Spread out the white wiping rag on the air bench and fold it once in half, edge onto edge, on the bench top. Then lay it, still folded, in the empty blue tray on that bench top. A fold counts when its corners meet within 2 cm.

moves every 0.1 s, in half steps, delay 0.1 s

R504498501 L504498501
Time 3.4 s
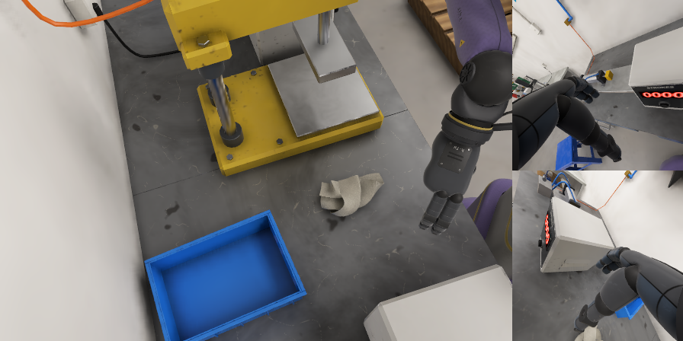C563 R555662316501600500452500412083t517489604i526592607m507592607e574617411 L613641265501600501548499588083t517511604i526408607m507408607e680588235

Re516512496
Re539530492
R502496501e554540485
Re559540480
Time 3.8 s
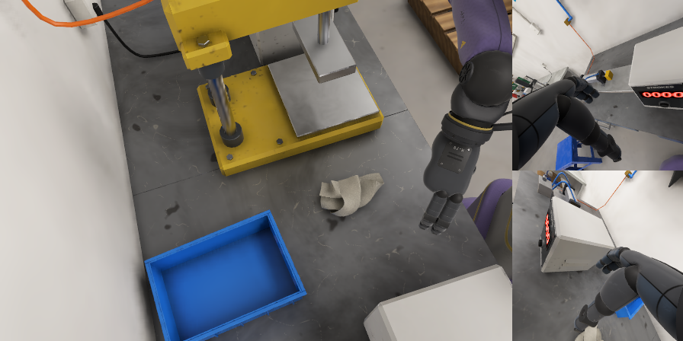C563 R555662316501600500452500412083t517489604i526592607m507592607e581622410 L613641265501600501548499588083t517511604i526408607m507408607e680588235

Re560538477
Re561538473
Re560536468
R504498501e559534464
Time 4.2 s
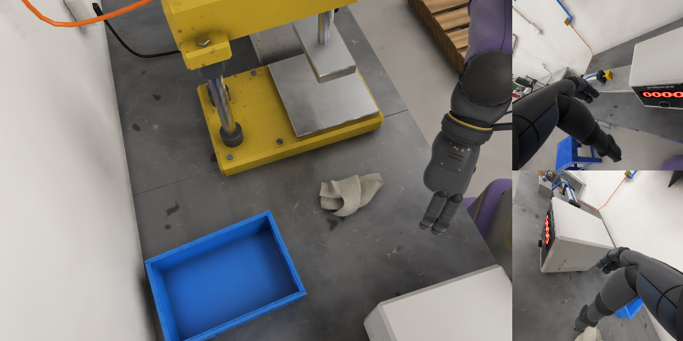C563 R554662316501600500452500412083t517489604i526592607m507592607e594630404 L613641265501600501548499588083t517511604i526408607m507408607e680587235

Re558532460
Re557528455
Re554524452
Re553522450
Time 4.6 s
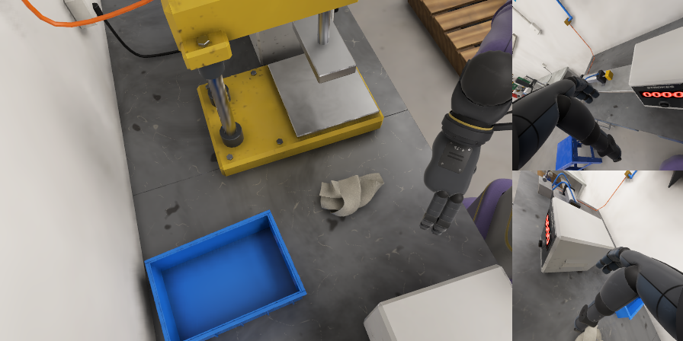C563 R555662316501600499452500412083t517489604i526592607m507592607e606636394 L613641265501600501548499588083t517511604i526408607m507408607e680587235

Re540516457
hold
hold
hold
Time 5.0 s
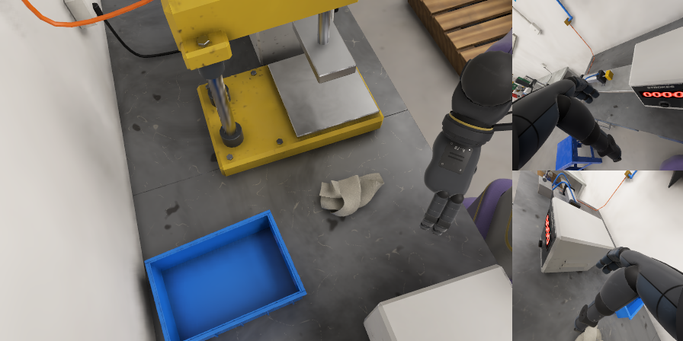C563 R555662316501600500452500412083t517489604i526592607m507592607e612638389 L613641265501600501548499588083t517511604i526408607m507408607e680588235

R503502503 L501500502e505520503
R503514503e483510518 L501512502e515568512
R502530501e467522531 L502532501e523612521
R502542501e465530530 L502546501e523628529
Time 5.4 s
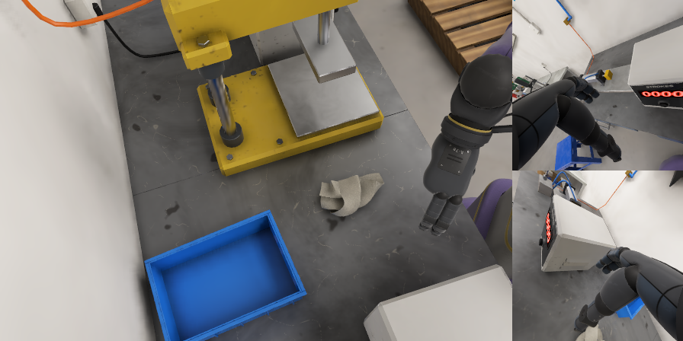C563 R555666316501600500452500412083t517489604i526592607m507592607e608640393 L613645265501600501548499588083t517511604i526408607m507408607e683601237

R502548501e470530527 L502550501e521624537
R501546502e473530524 L502546501e517612536
R502542501e474530520 L501542502e515606539
R502536501e472528520 L501534502e511602544
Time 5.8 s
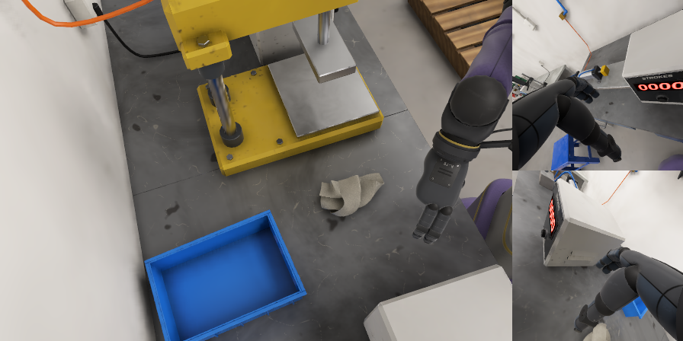C563 R555676316501600500452500412083t517489604i526592607m507592607e603647398 L613656265501600501548499588083t517511604i526408607m507408607e687626245

R502520501e470522519 L501520502e506590547
Re478508513 Le504558538
L504498501
hold
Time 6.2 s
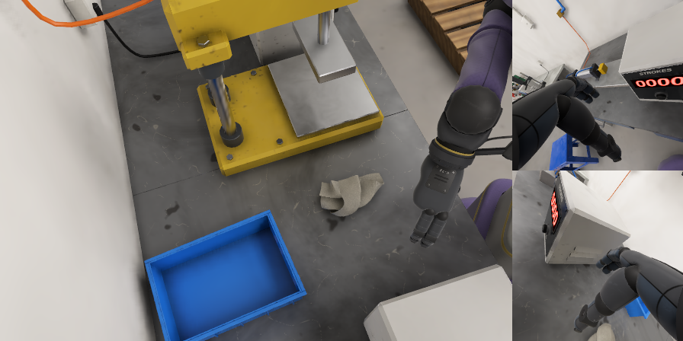C563 R555679316501600500452500412083t517489604i526592607m507592607e598649401 L613658265501600501548499588083t517511604i526408607m507408607e688639253

hold
hold
R491504520500514500500
R479510540500530500500
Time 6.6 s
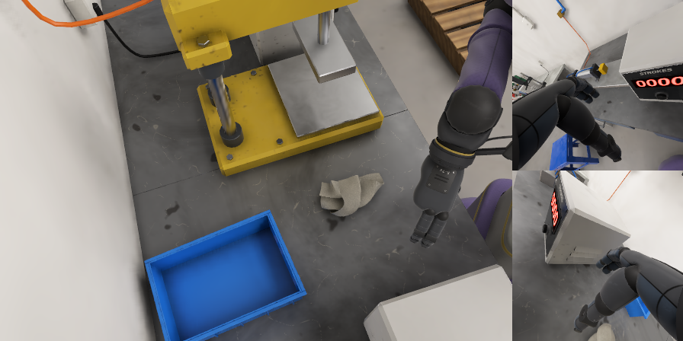C563 R554680318501600500449500414083t517489604i526592607m507592607e600649401 L613658265501600500548499588083t517511604i526408607m507408607e688639253

R475514549500536500500
R475514547500536500500e532494513
R475514547500536500500e518488519
R473512547501536502500e511486520
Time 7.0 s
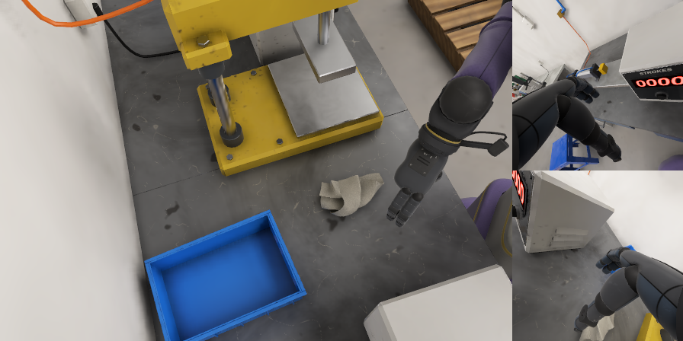C563 R548683328501600499427501431083t517489604i526592607m507592607e607647404 L613658265501600500548499588083t517511604i526408607m507408607e688639253

R473512547501536502500e510488517
R473512547500534500500e509490515
R473512547500534500500e505492512
R476512545499536502500e504492509
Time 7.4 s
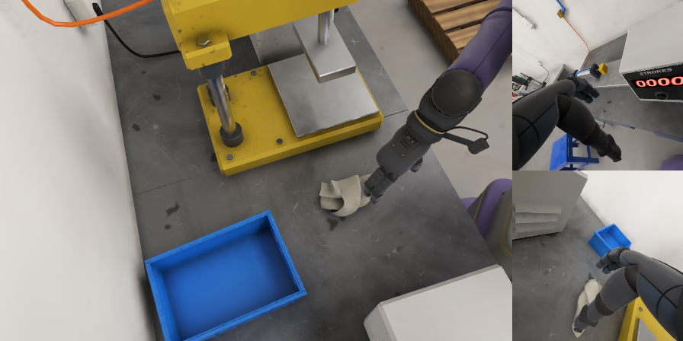C563 R541686338501600500412501453083t517489604i526592607m507592607e609645408 L613658265501600500548499588083t517511604i526408607m507408607e688639253

R476512545501536502500e502492509
R475512547502534501500e498494506
R473512547500534500500e497496505
R473512547500536500500e495496505
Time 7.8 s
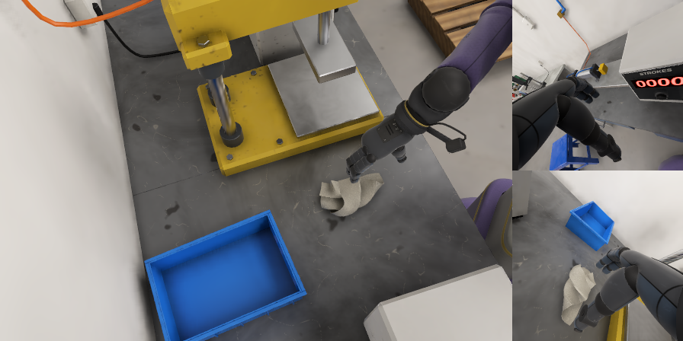C563 R535690348501600500402500479083t517489604i526592607m507592607e609643409 L613658265501600500548499588083t517511604i526408607m507408607e688639253

R476512545499536502500e493496504
R479512542501532502500
R487506527502520501500
R497500510
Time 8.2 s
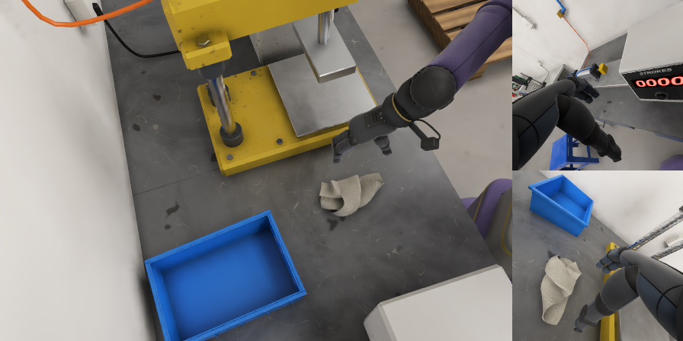C563 R531693357500600500400500501083t517489604i526592607m507592607e609644409 L613658265501600500548499588083t517511604i526408607m507408607e688639253

hold
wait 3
R502496501
R504494501
hold
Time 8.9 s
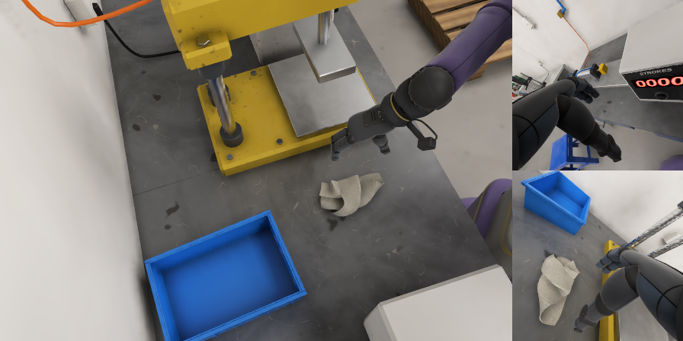C563 R531693357500600500400500501083t517489604i526592607m507592607e609644409 L613658265501600500548499588083t517511604i526408607m507408607e688639253

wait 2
Rt500498499i500501499m500501499
Rt500493497i500507496m500507496
Rt500487492i500514491m500514491
Rt499484489i500518488m500515490
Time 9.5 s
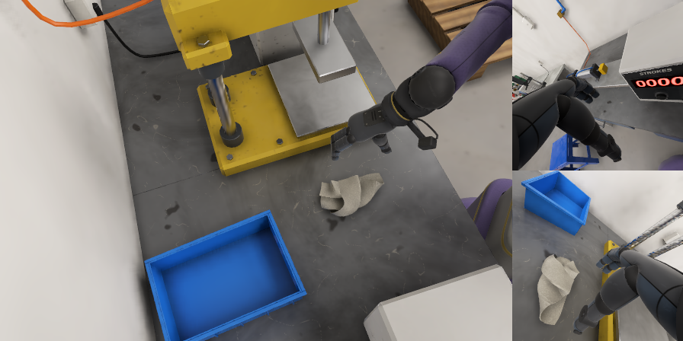C563 R531692357500600500400500501083t517485602i526596604m507596604e609644409 L613658265501600500548499588083t517511604i526408607m507408607e688639253

Rt498487490i500514490m500514490
Rt498492493
hold
hold
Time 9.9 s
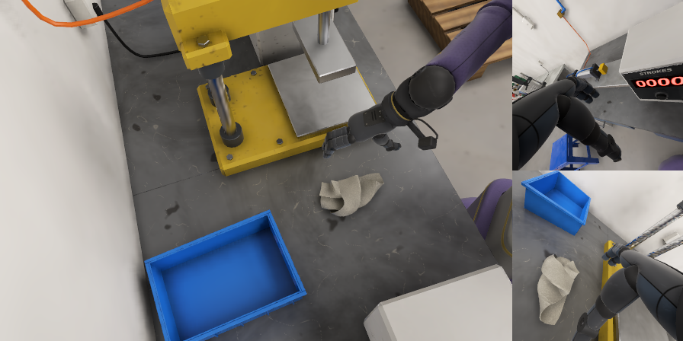C563 R531692357500600500400500501083t515470591i526612593m507612593e609644409 L613658265501600500548499588083t517511604i526408607m507408607e688639253

Rt501500499
R493504494498508499500t502506505i500487509m500487509e486506492
R479516486497522495500t502511508e470522471
R468524479498530493500t501510508i500488509m500488509e460532454
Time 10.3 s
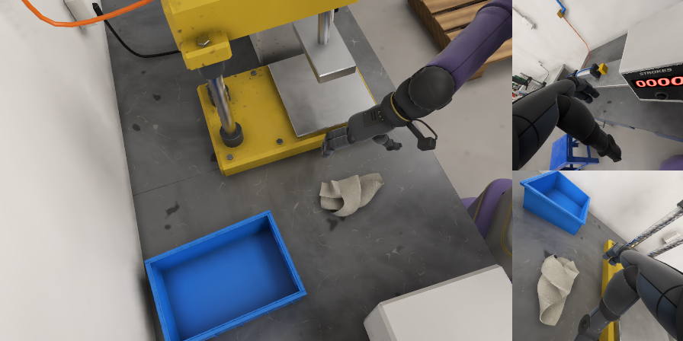C563 R529694356501600500400501506083t516472593i526606597m507606597e606646406 L613658265501600500548499588083t517511604i526408607m507408607e688639253

R465526476498532493500t501507505i500488507m500488507e460534448
R467524477498532493500t500504503i500488505m500488505e463532443
R468524479498534493500t500504503i500488503m500488503e467530437
R466526479498534493500t500506503i500489501m500489501
